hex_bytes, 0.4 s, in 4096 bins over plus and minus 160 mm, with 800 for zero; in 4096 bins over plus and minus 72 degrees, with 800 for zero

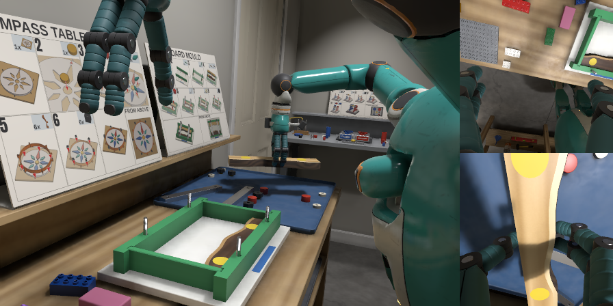R 161 239 1161, 0 100 1, 7 1 -100, 39, tips 0 -27 145, 12 30 146, -12 28 146. L -93 19 393, 0 100 0, 20 0 98, 126, tips 0 75 145, 12 -74 147, -12 -74 147. Base. Camera 1218, 1 19 98, 100 -5 0

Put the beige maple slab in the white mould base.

627B627887FE7F9681CEF800800800800800800800800800800800800800800800000800800800800800800800800800800800800
